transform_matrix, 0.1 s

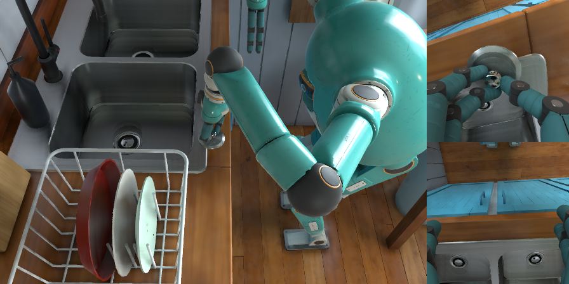R 320 -62 1056, 0 0 -100, 0 100 0, 126, tips 0 -75 146, 12 74 147, -12 74 147. L 434 246 985, 14 -3 -99, 34 94 2, 4, tips 0 10 144, 12 -19 147, -12 -3 144. Camera 411 857 1775, 1 -60 -80, -100 -2 0
right matrix: -1.000 0.002 0.002 0.320 0.002 1.000 0.001 -0.062 -0.002 0.001 -1.000 1.056; gripper: 0.126; thumb: 0.000 -0.075 0.146; index: 0.012 0.074 0.147; middle: -0.012 0.074 0.147
left matrix: -0.930 0.340 0.137 0.434 0.340 0.940 -0.025 0.246 -0.137 0.023 -0.990 0.985; gripper: 0.004; thumb: 0.000 0.010 0.144; index: 0.012 -0.019 0.147; middle: -0.012 -0.003 0.144

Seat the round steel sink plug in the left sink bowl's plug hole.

right matrix: -1.000 0.001 0.000 0.320 0.001 1.000 0.001 -0.062 0.000 0.001 -1.000 1.056
left matrix: -0.930 0.340 0.138 0.474 0.339 0.940 -0.030 0.214 -0.140 0.019 -0.990 0.970; gripper: 0.000; thumb: 0.000 -0.008 0.135; index: 0.012 0.004 0.137; middle: -0.012 -0.001 0.143
